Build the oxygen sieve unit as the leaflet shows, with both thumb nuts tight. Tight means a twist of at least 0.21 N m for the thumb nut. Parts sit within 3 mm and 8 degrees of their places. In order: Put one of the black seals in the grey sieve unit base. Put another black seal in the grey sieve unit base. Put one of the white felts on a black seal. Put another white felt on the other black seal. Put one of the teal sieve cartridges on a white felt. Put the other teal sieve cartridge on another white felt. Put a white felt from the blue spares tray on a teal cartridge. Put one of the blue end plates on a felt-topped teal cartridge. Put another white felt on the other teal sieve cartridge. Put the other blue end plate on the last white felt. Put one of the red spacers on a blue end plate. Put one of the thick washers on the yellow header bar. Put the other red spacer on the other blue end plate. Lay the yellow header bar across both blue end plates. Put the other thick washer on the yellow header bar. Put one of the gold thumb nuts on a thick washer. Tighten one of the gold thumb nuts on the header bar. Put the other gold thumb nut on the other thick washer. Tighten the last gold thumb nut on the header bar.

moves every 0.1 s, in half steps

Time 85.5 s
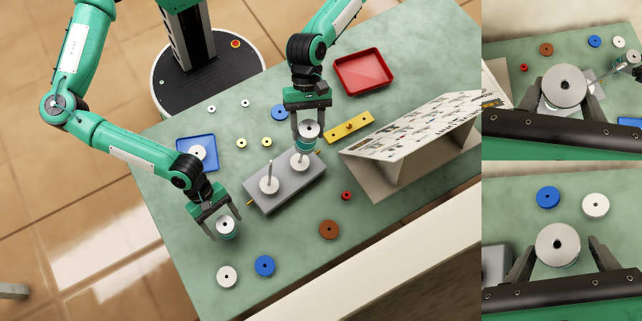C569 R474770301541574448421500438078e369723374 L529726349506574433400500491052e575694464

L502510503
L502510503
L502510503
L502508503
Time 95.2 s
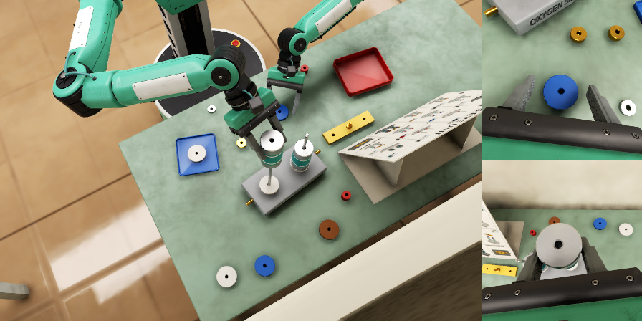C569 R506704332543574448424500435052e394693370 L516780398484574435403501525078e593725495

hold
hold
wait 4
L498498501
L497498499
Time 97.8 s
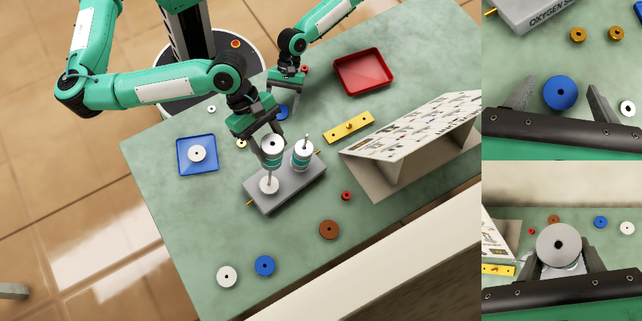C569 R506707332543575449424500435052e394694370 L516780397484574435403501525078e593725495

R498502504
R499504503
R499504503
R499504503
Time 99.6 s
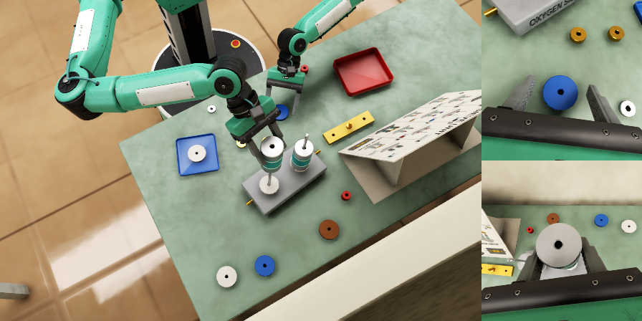C569 R506711332543575449424500435052e393696370 L516780397484574435403501525078e593725495

R499506503
R499510503
R497508502
R497508502
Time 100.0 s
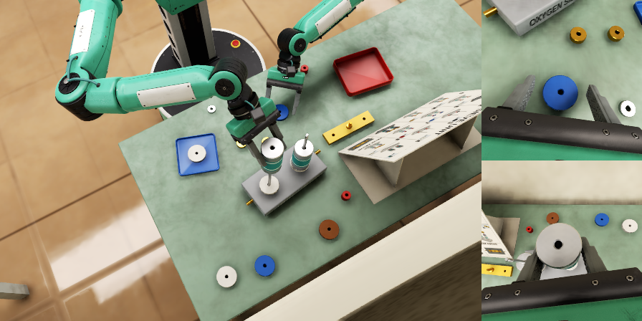C569 R506713332543575449424500435052e393697370 L516780397484574435403501525078e593725495

R498508504
R499508503
R499508503
R498508501
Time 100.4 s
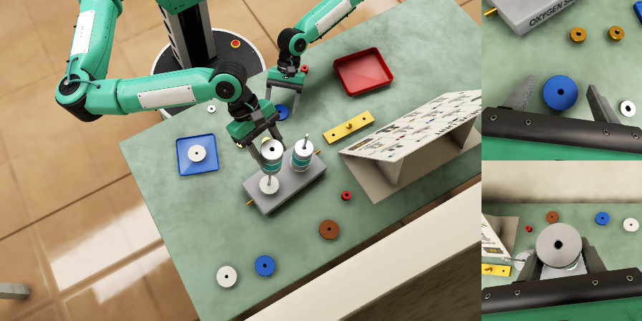C569 R506716332543575449424500435052e393698369 L516780397484574435403501525078e593725495

R498508501
R498508501
R499508503
R499508503
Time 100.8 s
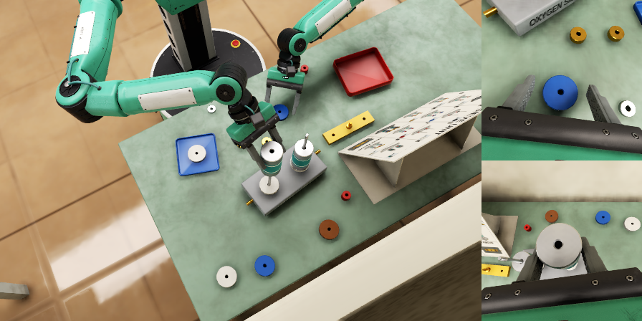C569 R506718332543575449424500435052e392700369 L516780397484574435403501525078e593725495

R498508504
R497508502
R498508501
R499508503
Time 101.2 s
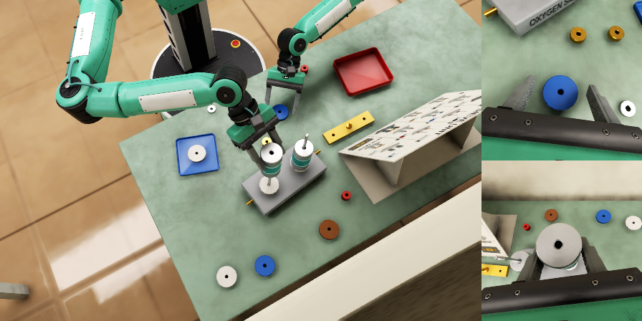C569 R506720332543575449424500435052e392701369 L516780397484574435403501525078e593725495

R499510503
R499510503
R499508503
R499506503
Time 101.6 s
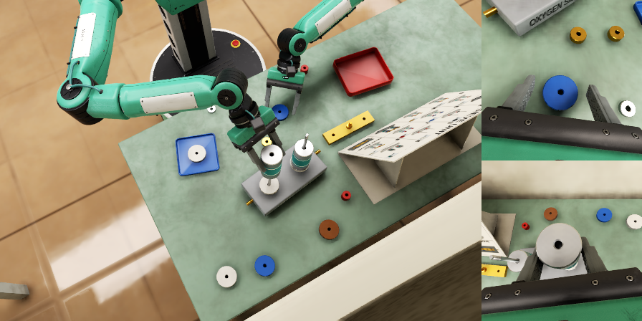C569 R506723332543575449424500435052e392702369 L516780397484574435403501525078e593725495

R498506504
R497508502
R498508501
R499508503
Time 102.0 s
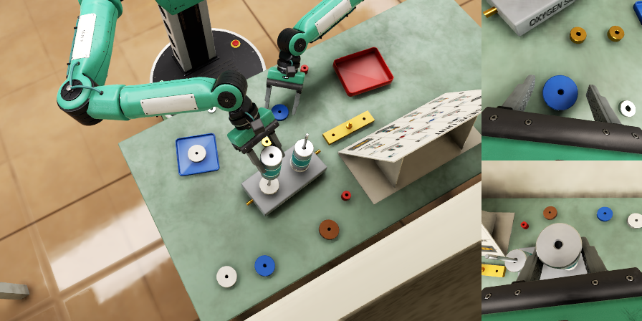C569 R506726332543575449424500435052e391703369 L516780397484574435403501525078e593725495

R499508503
R499510503
R498508501
R497508502
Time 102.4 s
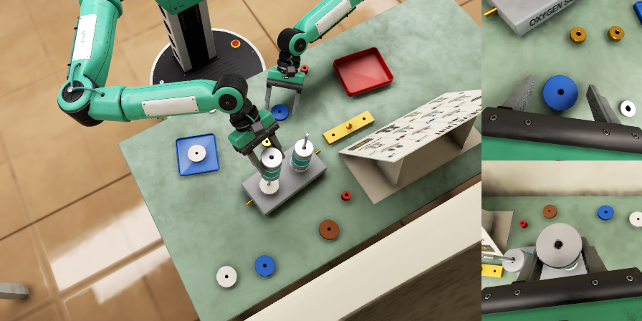C569 R506728332543575449424500435052e391704369 L516780397484574435403501525078e593725495

R498506504
R499508503
R498508501
R498508501
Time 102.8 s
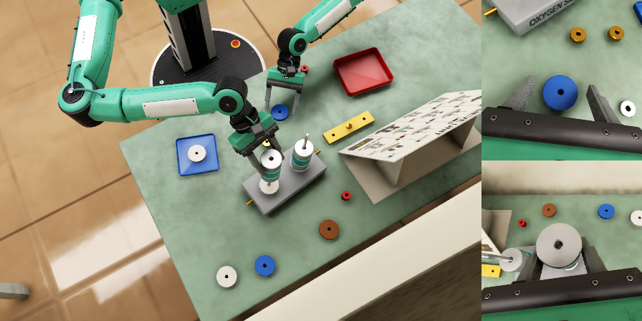C569 R506731332543575449424500435052e391705369 L516780397484574435403501525078e593725495

R499508503
R499508503
R499508503
R498508501
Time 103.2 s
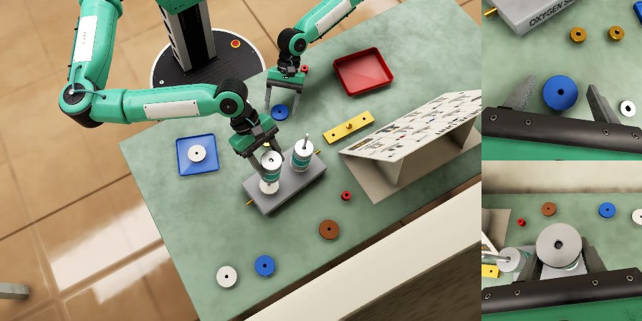C569 R506733332543575449424500435052e391707369 L516780397484574435403501525078e593725495

R497510502
R497508502
R499508503
R499508503
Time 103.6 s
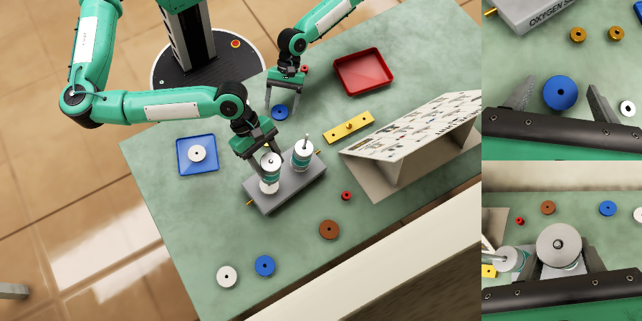C569 R506736332543575449424500435052e390708369 L516780397484574435403501525078e593725495

R499508503
R498508501
R498508501
R498508501
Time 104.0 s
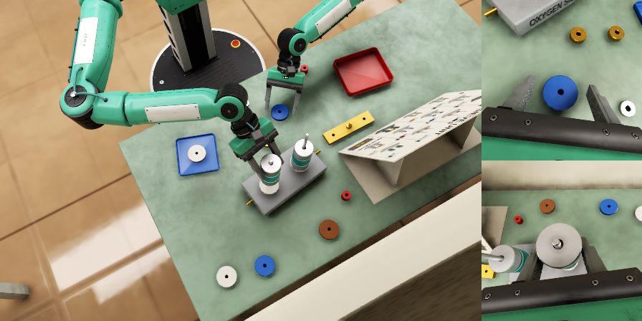C569 R506738332543575449424500435052e390709369 L516780397484574435403501525078e593725495

R499508503
R499508503
R499508503
R498508501
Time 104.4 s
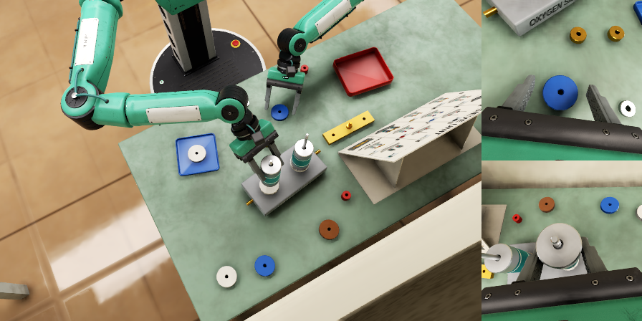C569 R506741332543575449424500435052e390710369 L516780397484574435403501525078e593725495

R498508501
R498508501
R498508501
R498508501
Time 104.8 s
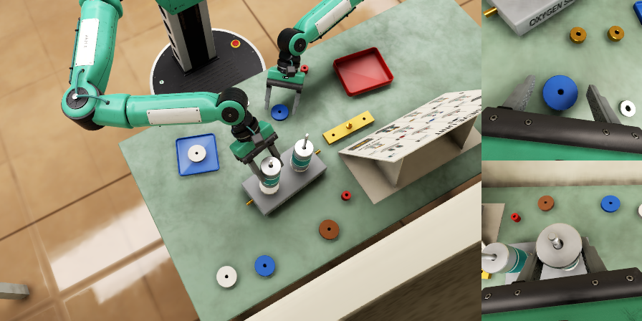C569 R506743332543575449424500435052e390711370 L516780397484574435403501525078e593725495

R499508503
R499510503
R499510503
R498508501
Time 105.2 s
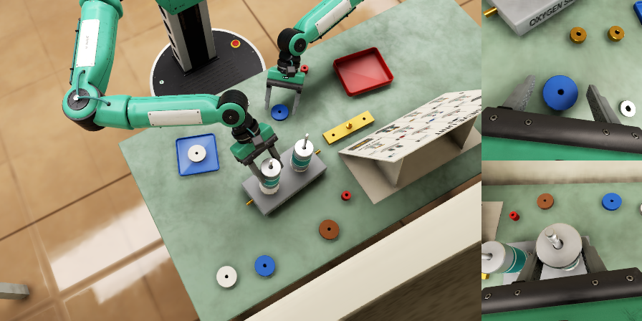C569 R506745332543575449424500435052e390713370 L516780397484574435403501525078e593725495

R498506501
R498508501
R498508501
R498508501
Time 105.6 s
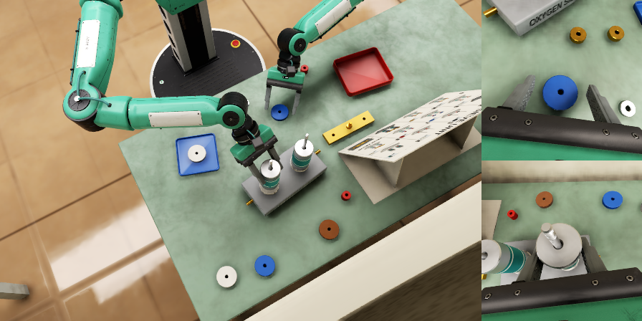C569 R506748332543575449424500435052e390714370 L516780397484574435403501525078e593725495

R498508501
R499510503
R499510503
R499508503
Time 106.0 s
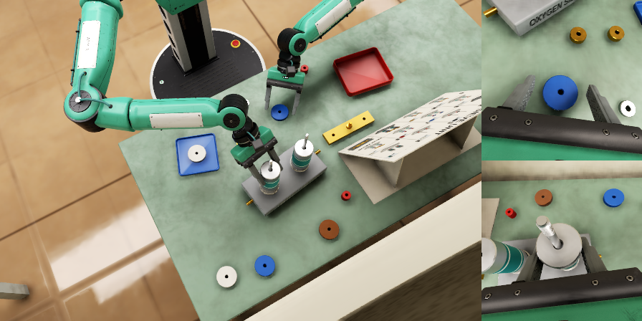C569 R506750332543575449424500435052e390715370 L516780397484574435403501525078e593725495

R498506501
R498508501
R498508501
R498508501
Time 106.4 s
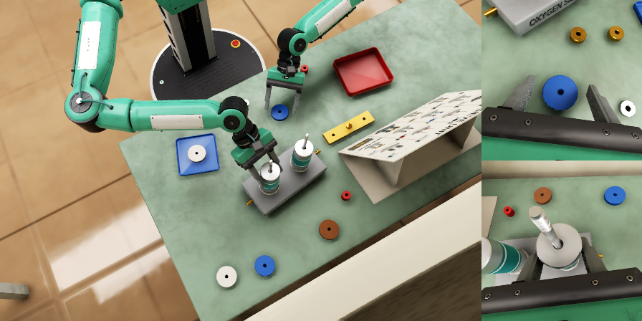C569 R506753332543575449424500435052e390716370 L516780397484574435403501525078e593725495

R498508501
R498508501
R498508501
hold
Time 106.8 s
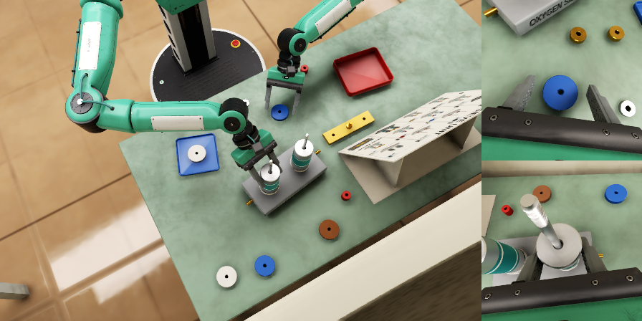C569 R506755332543575449424500435052e390717370 L516780397484574435403501525078e593725495

hold
hold
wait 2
R498498501500500500525
hold
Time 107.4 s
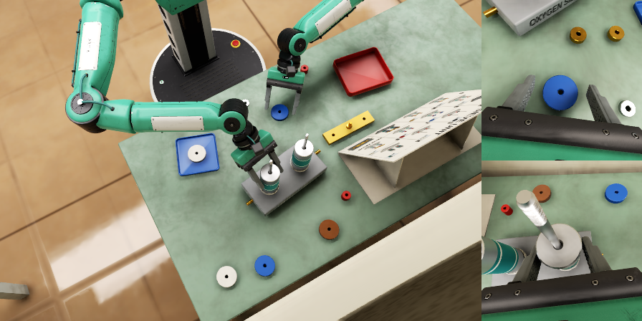C569 R506756332543575449424500435060e390717370 L516780397484574435403501525078e593725495

hold
R499500503
hold
hold
hold
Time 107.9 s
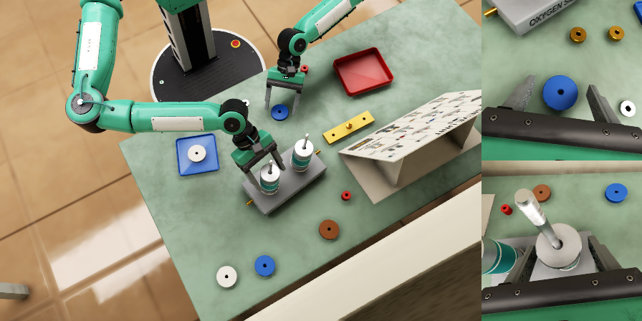C569 R506756332543575449424500435077e390717370 L516780397484574435403501525078e593725495

R496492508
R491484511
R483472518
R477464527
